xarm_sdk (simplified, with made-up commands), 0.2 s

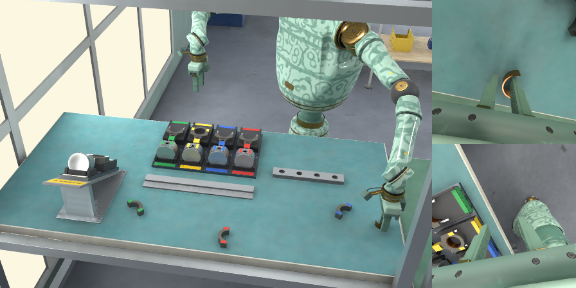R 480 -193 161, -1 0 -100, -77 -64 0, 50. L 298 715 22, 0 0 -100, -63 -78 0, 22. Base. Camera 1380 1443 1152, -43 -70 -57, -86 51 1
right.set_servo_cartesian([480.1, -192.9, 160.8, 179.8, 0.2, -50.2])
right.set_gripper_position(389)
left.set_servo_cartesian([298.2, 714.9, 21.6, 180.0, 0.1, -38.9])
left.set_gripper_position(172)
base.move(0.0, 0.0, 0.0)

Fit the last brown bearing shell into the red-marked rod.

right.set_servo_cartesian([479.9, -193.0, 160.9, 179.8, 0.3, -50.2])
left.set_servo_cartesian([298.8, 714.8, 19.8, 180.0, 0.1, -38.9])
base.move(-0.1, 0.0, 0.0)
